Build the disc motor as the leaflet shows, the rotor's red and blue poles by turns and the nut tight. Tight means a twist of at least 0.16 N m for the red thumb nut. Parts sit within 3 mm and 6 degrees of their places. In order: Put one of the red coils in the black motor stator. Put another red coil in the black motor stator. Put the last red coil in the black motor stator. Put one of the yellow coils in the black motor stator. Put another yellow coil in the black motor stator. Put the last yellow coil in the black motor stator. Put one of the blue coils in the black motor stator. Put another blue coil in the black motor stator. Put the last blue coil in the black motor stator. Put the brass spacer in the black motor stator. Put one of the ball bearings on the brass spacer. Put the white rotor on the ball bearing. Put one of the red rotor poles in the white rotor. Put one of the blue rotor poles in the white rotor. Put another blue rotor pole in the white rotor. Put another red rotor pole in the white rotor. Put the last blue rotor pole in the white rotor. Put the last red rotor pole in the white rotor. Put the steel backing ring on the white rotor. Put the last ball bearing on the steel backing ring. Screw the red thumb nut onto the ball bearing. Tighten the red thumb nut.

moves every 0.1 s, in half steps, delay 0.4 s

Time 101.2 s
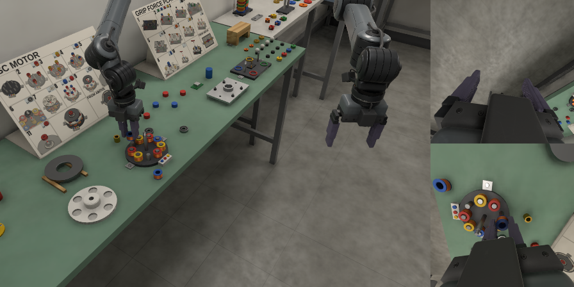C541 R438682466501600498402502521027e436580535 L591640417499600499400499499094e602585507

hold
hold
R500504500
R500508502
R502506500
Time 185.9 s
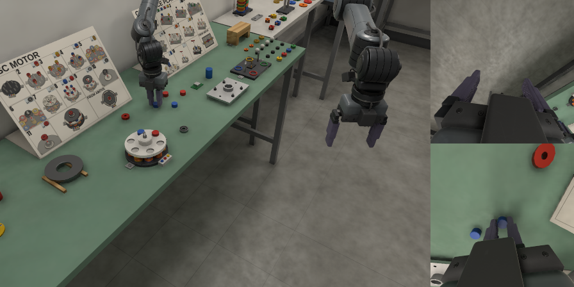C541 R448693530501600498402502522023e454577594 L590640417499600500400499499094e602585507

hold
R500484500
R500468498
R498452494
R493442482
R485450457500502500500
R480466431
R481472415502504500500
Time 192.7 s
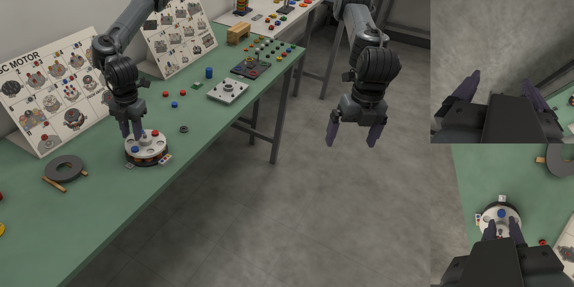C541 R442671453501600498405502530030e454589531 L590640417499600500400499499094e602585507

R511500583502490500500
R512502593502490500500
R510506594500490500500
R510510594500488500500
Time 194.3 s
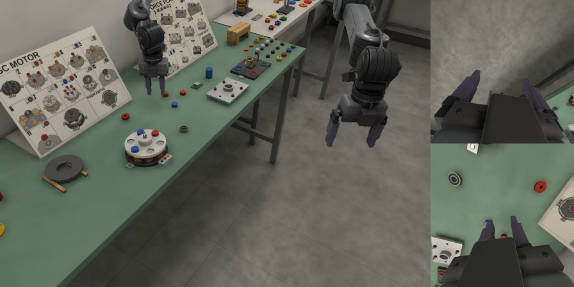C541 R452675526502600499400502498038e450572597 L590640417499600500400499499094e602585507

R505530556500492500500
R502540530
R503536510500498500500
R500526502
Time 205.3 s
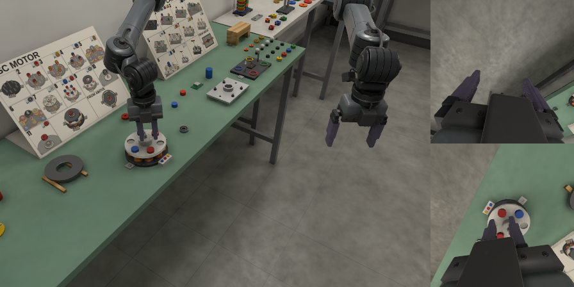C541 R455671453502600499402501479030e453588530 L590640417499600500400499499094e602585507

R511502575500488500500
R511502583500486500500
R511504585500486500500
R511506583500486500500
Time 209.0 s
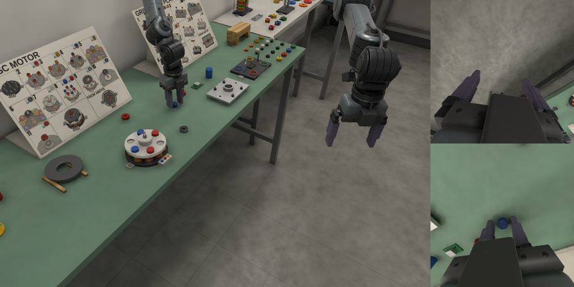C541 R467693530502600500423501437025e438573585 L590640417499600500400499499094e602585507

R500500500500500500495
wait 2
R500484500
R500464498
R501450490500498500500
R503446478500494500500
R503454450500488500500
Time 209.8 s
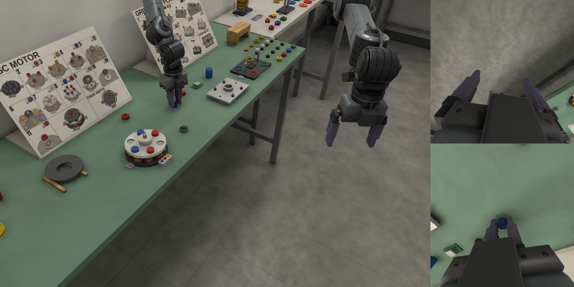C541 R467691530502600500423501437023e438572586 L591640417499600500400499499094e602585507

R501468424500484500500
R502476408502482500500
R504480408502480500500
R504482408500480500500
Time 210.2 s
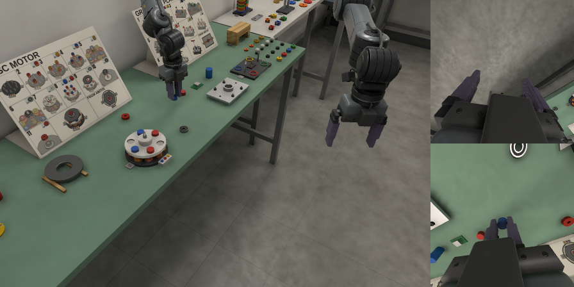C541 R467680524502600499426501433023e435570586 L590640417499600500400499499094e602585507

R500482410500480500500
R492488410500480500500
R484496409500480500500e515524421
R484502409500480500500
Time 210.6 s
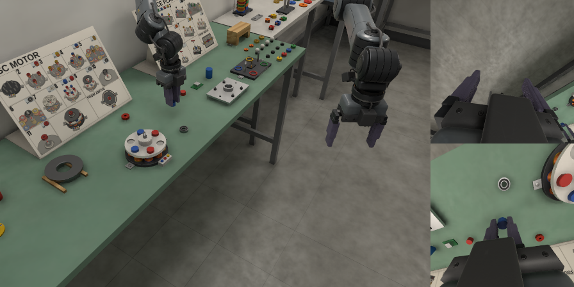C541 R468676504502600500437501423023e438579572 L591640417499600499400499499094e602585507

R488502411500480500500
R489500415500480500500
R487500421500480500500
R488508435500484500500
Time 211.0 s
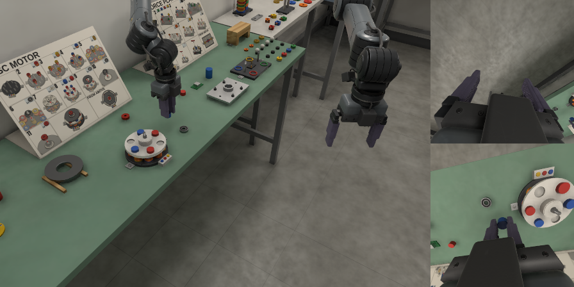C541 R465674484502600500450501414023e441584554 L590640417499600499400499499094e602585507

R491518450500490500500
R496526474
R500526494
R502518504
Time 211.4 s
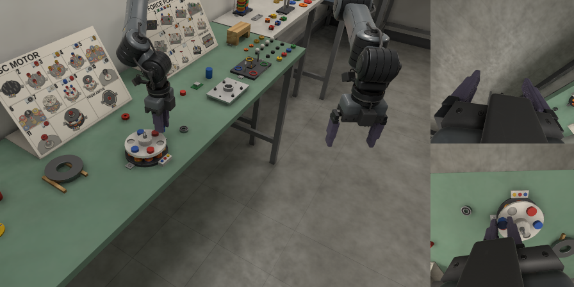C541 R462675466502600501463502407023e443585537 L590640417499600499400499499094e602585507

hold
hold
hold
R502500496
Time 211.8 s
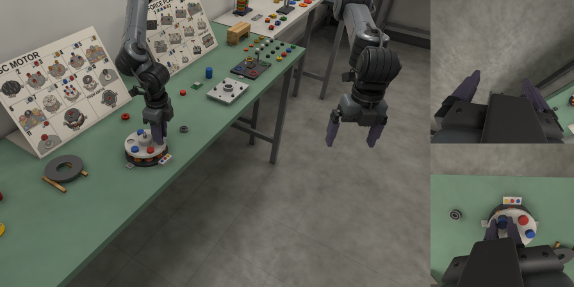C541 R462680463502600501464502407023e444585533 L591640417499600500400499499094e602585507

R503500492
R504500494
hold
hold
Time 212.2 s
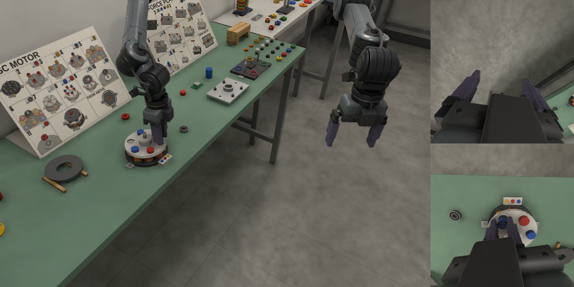C541 R462680463502600501464502407023e444585533 L590640417499600500400499499094e602585507

R500500500
hold
hold
R500502500
hold
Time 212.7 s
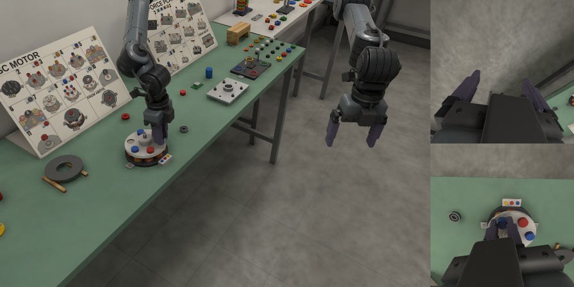C541 R463680462502600501464502407023e445585532 L590640417499600500400499499094e602585507

R500504500
R500504500
R502504500
R502504500
R500504500
R500506500
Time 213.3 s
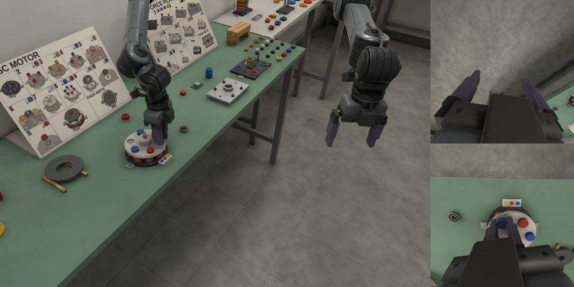C541 R462681462502600501464502407023e445585532 L590640417499600500400499499094e602585507

hold
R502500498
hold
hold
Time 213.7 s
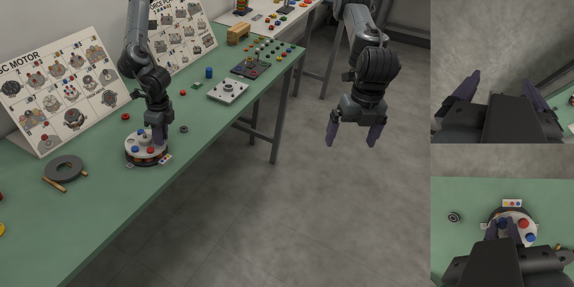C541 R462682462502600501464502407023e445585532 L590640417499600500400499499094e602585507

R502502500
R502504502
R502506502
R502506502
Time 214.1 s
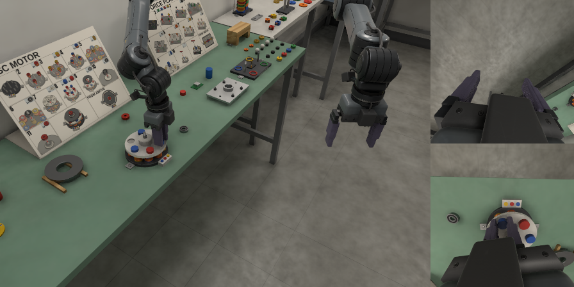C541 R463682462502600501464501407023e445585532 L590640417499600500400499499094e602585507

R502504502500498500500
hold
hold
R502502502
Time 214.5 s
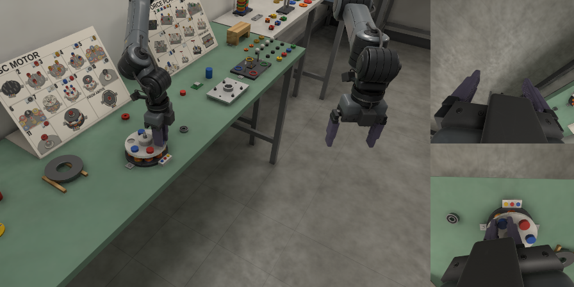C541 R463683462502600501464501407023e445585532 L590640417499600500400499499094e602585507

R502500502500500498515
R502500502500500498507
R502502500500500500500
hold
R502500500
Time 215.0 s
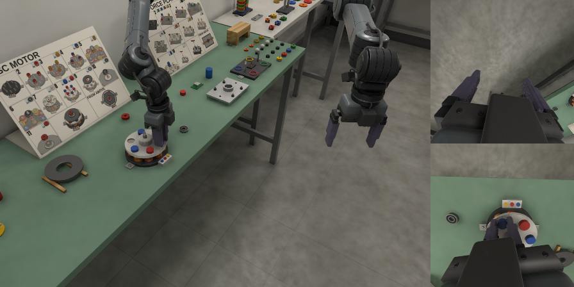C541 R463683462501600501465501406023e445585532 L590640417499600500400499499094e602585507

hold
hold
hold
hold
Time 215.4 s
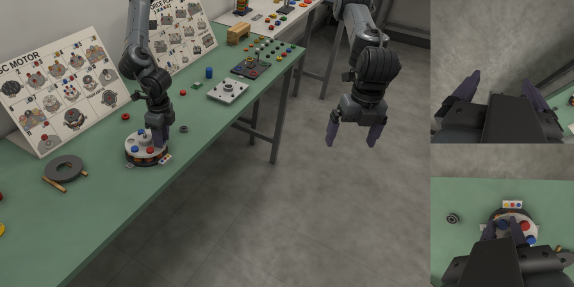C541 R463683462502600501465501406038e445585532 L591640417499600500400499499094e602585507

hold
hold
R500492500
R498484500
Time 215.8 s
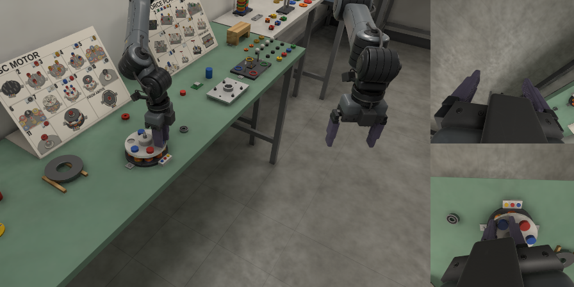C541 R463683462502600501465501406030e445585532 L590640417499600500400499499094e602585507

R496478498
R498476498
R500480498
R500486498
R498492498
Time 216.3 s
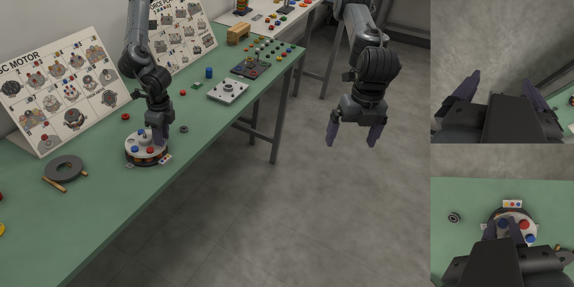C541 R463681462502600501465501406030e444585533 L590640417499600500400499499094e602585507

hold
hold
hold
R507500516500502500500
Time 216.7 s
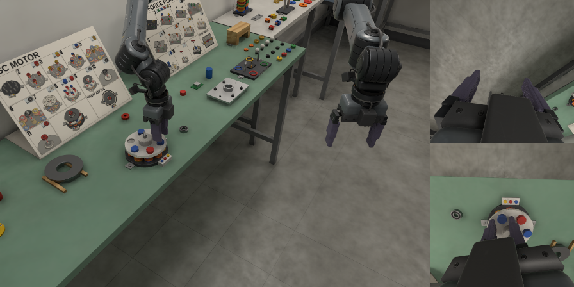C541 R462677462502600500465501406030e444584533 L590640417499600500400499499094e602585507

R512498533500504500508
R515500553500506500500
R516500565500508500500e498506560
R517500575500510500500
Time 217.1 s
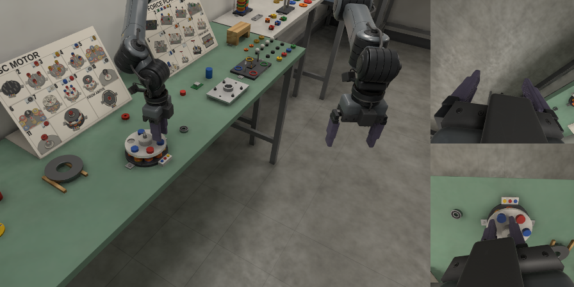C541 R463676463502600500464501407030e444585534 L590640417499600499400499499094e602585507

R519502581500510500500
R515504583500510500500
R511502585500510500500
R505500586500512500500
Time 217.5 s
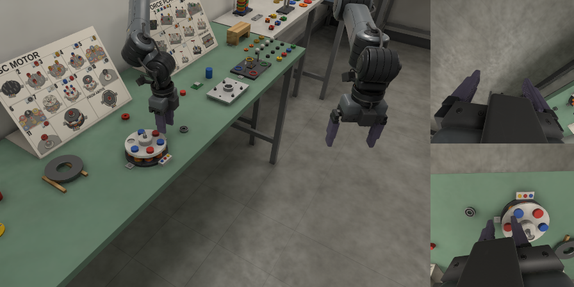C541 R467676477502600500459501409038e443585547 L590640417499600500400499499094e602585507

R501500586502512500500
R501502586502510500500
R503502586500510500500
R503502586500510498500
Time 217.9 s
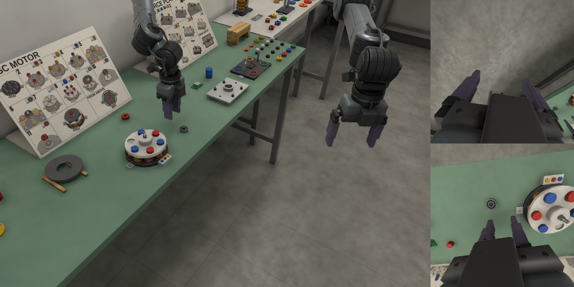C541 R469676496501600500451501413038e439582563 L591640417499600500400499499094e602585507

R505502584500510498500
R507504584498510500500
R507506588500510500500
R506504590500510500500
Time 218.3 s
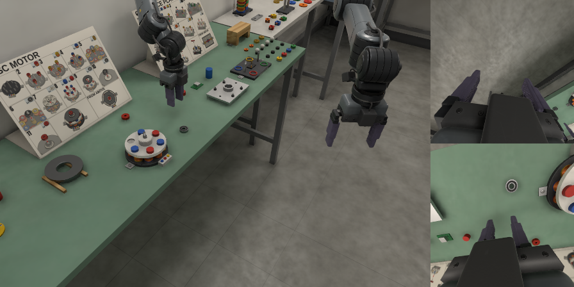C541 R470677515502600501444502417038e434574577 L591640417499600500400499499094e602585507

R507500588500510500500
R509504586500510500500
R509510576500510500500
R505526556
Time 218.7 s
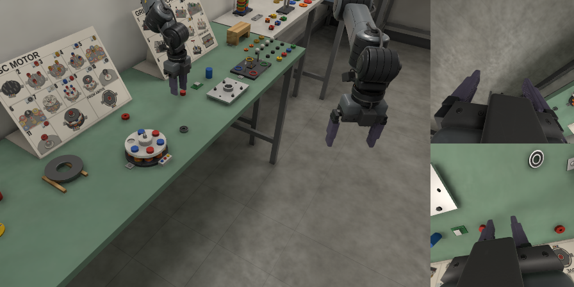C541 R471678534502600500438501422038e430564587 L591640417499600500400499499094e602585507

R504538530498502500500
R503538510
R498528502
R498514500
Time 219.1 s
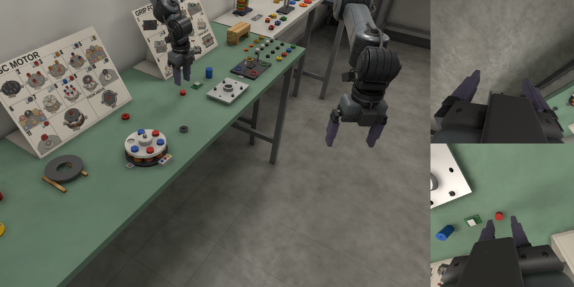C541 R473680551502600500433502426038e430559594 L590640417499600500400499499094e602585507

R500504500
hold
hold
R496506498
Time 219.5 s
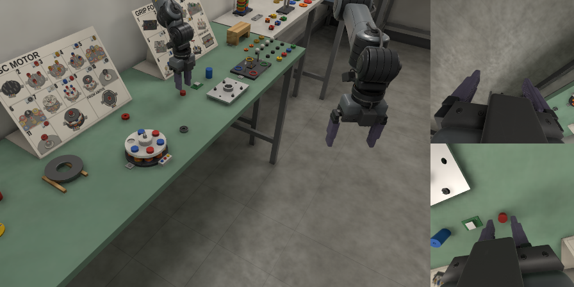C541 R473687552502600499433501426038e432562593 L591640417499600500400499499094e602585507

R496514498
R498520498
R500522500
R500518502
R500514502
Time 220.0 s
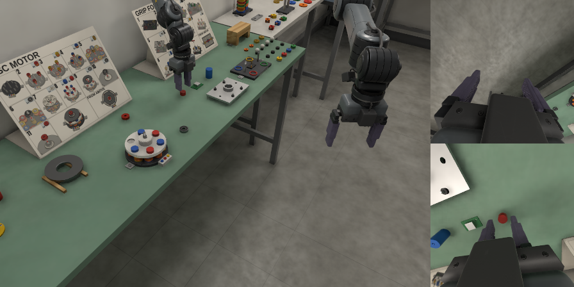C541 R473688552502600500433501426038e433563593 L590640417499600500400499499094e602585507

R500508500
hold
hold
R500500500500500500481
